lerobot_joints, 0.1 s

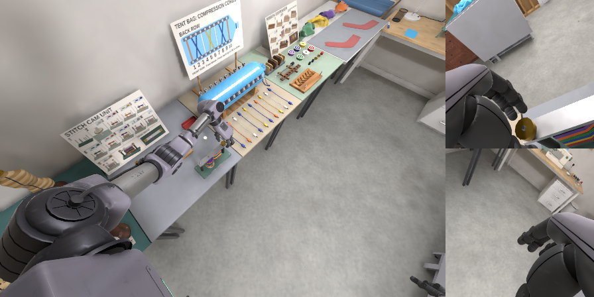R joints -8 59 125 41 -69 32, 455 -425 329, 0 0 -100, 100 0 0, 96, tips 15 -12 123, 26 105 124, 5 106 125, -16 106 122, -40 102 103. L joints 31 21 58 55 -91 -89, 529 365 128, -1 1 -100, -21 98 1, 41, tips 15 -19 124, 23 -75 126, 5 -74 125, -11 -40 66, -27 -38 59. Torso joints 802. Base. Head 45 62. Camera 205 45 916, 33 33 -88, 71 -71 0
{"right_j1.pos": -7.7, "right_j2.pos": 58.5, "right_j3.pos": 125.0, "right_j4.pos": 40.6, "right_j5.pos": -68.6, "right_j6.pos": 31.6, "right_grip.pos": 100, "right_thumb_x.pos": 15.0, "right_thumb_y.pos": -12.0, "right_thumb_z.pos": 123.1, "right_index_x.pos": 25.9, "right_index_y.pos": 105.4, "right_index_z.pos": 124.4, "right_middle_x.pos": 5.0, "right_middle_y.pos": 106.2, "right_middle_z.pos": 125.3, "right_ring_x.pos": -16.1, "right_ring_y.pos": 106.2, "right_ring_z.pos": 121.7, "right_little_x.pos": -39.7, "right_little_y.pos": 102.0, "right_little_z.pos": 103.2, "left_j1.pos": 31.3, "left_j2.pos": 21.5, "left_j3.pos": 57.6, "left_j4.pos": 54.6, "left_j5.pos": -90.5, "left_j6.pos": -88.6, "left_grip.pos": 43, "left_thumb_x.pos": 14.9, "left_thumb_y.pos": -18.5, "left_thumb_z.pos": 124.4, "left_index_x.pos": 23.0, "left_index_y.pos": -74.6, "left_index_z.pos": 125.6, "left_middle_x.pos": 5.0, "left_middle_y.pos": -74.4, "left_middle_z.pos": 125.2, "left_ring_x.pos": -11.3, "left_ring_y.pos": -40.2, "left_ring_z.pos": 65.8, "left_little_x.pos": -27.0, "left_little_y.pos": -37.6, "left_little_z.pos": 59.2, "t1.pos": 801.6, "forward.pos": 0.0, "left.pos": 0.0, "turn_left.pos": 0.0, "pan.pos": 45.0, "tilt.pos": 62.1}

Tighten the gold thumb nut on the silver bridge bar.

{"right_j1.pos": -7.7, "right_j2.pos": 58.5, "right_j3.pos": 125.0, "right_j4.pos": 40.6, "right_j5.pos": -68.7, "right_j6.pos": 31.6, "right_grip.pos": 100, "right_thumb_x.pos": 15.0, "right_thumb_y.pos": -11.9, "right_thumb_z.pos": 123.1, "right_index_x.pos": 25.9, "right_index_y.pos": 105.4, "right_index_z.pos": 124.4, "right_middle_x.pos": 5.0, "right_middle_y.pos": 106.2, "right_middle_z.pos": 125.3, "right_ring_x.pos": -16.1, "right_ring_y.pos": 106.2, "right_ring_z.pos": 121.8, "right_little_x.pos": -39.7, "right_little_y.pos": 102.0, "right_little_z.pos": 103.2, "left_j1.pos": 21.4, "left_j2.pos": 23.3, "left_j3.pos": 71.8, "left_j4.pos": 55.3, "left_j5.pos": -79.0, "left_j6.pos": -66.2, "left_grip.pos": 43, "left_thumb_x.pos": 14.8, "left_thumb_y.pos": -19.0, "left_thumb_z.pos": 124.4, "left_index_x.pos": 23.2, "left_index_y.pos": -74.1, "left_index_z.pos": 125.6, "left_middle_x.pos": 5.0, "left_middle_y.pos": -74.3, "left_middle_z.pos": 125.1, "left_ring_x.pos": -11.4, "left_ring_y.pos": -39.8, "left_ring_z.pos": 65.8, "left_little_x.pos": -27.2, "left_little_y.pos": -37.6, "left_little_z.pos": 59.1, "t1.pos": 801.6, "forward.pos": 0.2, "left.pos": 0.0, "turn_left.pos": 0.0, "pan.pos": 45.2, "tilt.pos": 61.9}
